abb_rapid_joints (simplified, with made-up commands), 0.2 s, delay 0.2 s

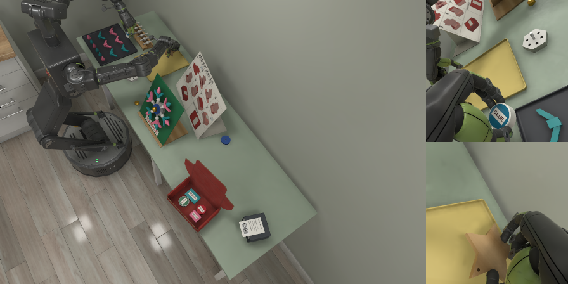R joints 96 21 -113 62 100 -38 8, 661 -86 912, 0 0 -100, 84 55 0, 27, tips 16 18 107, 17 76 107, 6 45 65, -10 42 58, -22 41 53. L joints 90 48 -86 96 114 -64 -40, 477 133 986, 0 0 -100, -11 99 0, 33, tips 15 -23 125, 24 -70 125, 6 -71 125, -10 -43 56, -22 -42 51. Torso joints 400. Base. Camera -84 -1359 2444, 34 33 -88, 81 -58 10
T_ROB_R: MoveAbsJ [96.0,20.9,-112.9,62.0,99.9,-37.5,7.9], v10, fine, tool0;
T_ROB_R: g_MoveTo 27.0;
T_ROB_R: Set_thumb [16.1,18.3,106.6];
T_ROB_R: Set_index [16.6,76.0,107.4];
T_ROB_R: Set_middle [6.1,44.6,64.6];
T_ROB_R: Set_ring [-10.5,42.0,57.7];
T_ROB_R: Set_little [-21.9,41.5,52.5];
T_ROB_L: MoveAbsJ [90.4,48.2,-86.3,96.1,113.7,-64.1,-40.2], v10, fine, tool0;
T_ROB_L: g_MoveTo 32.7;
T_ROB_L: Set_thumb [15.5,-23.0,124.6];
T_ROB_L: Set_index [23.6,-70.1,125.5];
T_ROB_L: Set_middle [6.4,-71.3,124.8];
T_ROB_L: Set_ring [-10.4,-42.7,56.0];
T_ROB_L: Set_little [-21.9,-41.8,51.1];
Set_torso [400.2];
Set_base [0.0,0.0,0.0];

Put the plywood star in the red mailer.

T_ROB_R: MoveAbsJ [101.0,28.8,-112.4,74.8,103.1,-39.4,1.6], v300, fine, tool0;
T_ROB_R: g_MoveTo 12.1;
T_ROB_R: Set_thumb [16.1,21.3,105.6];
T_ROB_R: Set_index [17.1,71.5,106.6];
T_ROB_R: Set_middle [6.1,44.6,64.5];
T_ROB_R: Set_ring [-10.6,42.1,57.4];
T_ROB_R: Set_little [-21.5,41.5,52.5];
T_ROB_L: MoveAbsJ [90.6,48.1,-86.2,96.0,113.7,-64.3,-40.1], v10, fine, tool0;
T_ROB_L: g_MoveTo 18.0;
T_ROB_L: Set_thumb [15.6,-34.1,122.3];
T_ROB_L: Set_index [22.2,-64.7,124.5];
T_ROB_L: Set_middle [6.4,-65.0,122.9];
T_ROB_L: Set_ring [-10.7,-43.1,56.2];
T_ROB_L: Set_little [-21.5,-41.8,51.3];
Set_torso [399.1];
Set_base [-0.1,0.0,0.0];
